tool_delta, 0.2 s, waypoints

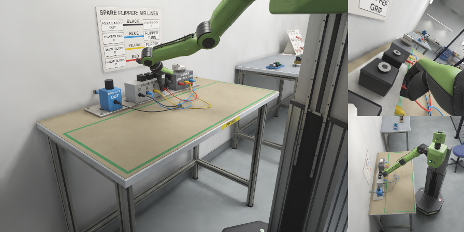R -51 337 1252, 3 99 15, 69 -13 71, 9, tips 16 32 125, 23 56 125, 8 54 126, -10 41 59. Base. Camera 1245, 0 37 93, 100 1 0

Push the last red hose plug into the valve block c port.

R499502494501499501516t499495500i501511501m499512500r500499505 B500500500
